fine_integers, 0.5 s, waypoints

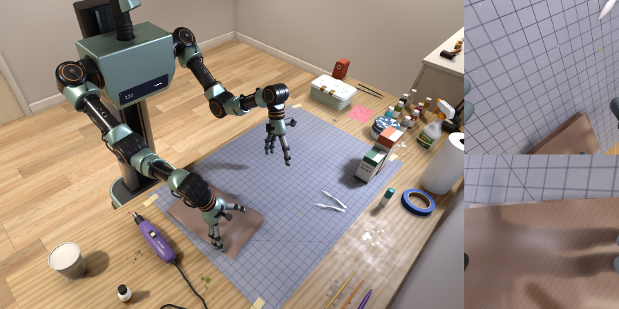R 743 -106 42, 35 35 -87, 21 -93 -29, 126, tips 0 -75 145, 12 74 146, -12 74 146. L 677 205 125, 37 -20 -91, 83 -36 42, 124, tips 0 71 145, 12 -70 146, -12 -70 147. Camera 1114 -515 916, -49 52 -70, 70 71 4
74326,-10596,4182,-27413,-2120,-5588,12610,0,-7541,14537,1151,7421,14638,-1152,7424,14647,67732,20547,12453,22989,15001,2950,12399,0,7118,14531,1152,-7007,14632,-1151,-6975,14666

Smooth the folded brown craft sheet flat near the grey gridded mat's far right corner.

73740,-10592,6734,-27374,-2093,-5513,12610,0,-7528,14543,1151,7414,14644,-1151,7349,14592,67811,20534,12393,23030,15024,2935,12345,0,7015,14514,1152,-6918,14700,-1151,-6967,14647
